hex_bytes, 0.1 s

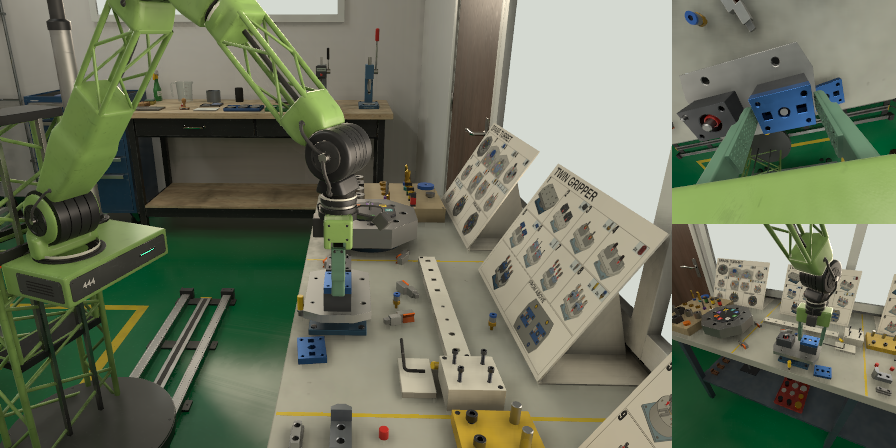R 5 429 844, 0 100 0, -2 0 -100, 71. Camera 535, 0 35 94, 100 0 0

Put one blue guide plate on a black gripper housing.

8008008008008008003A1
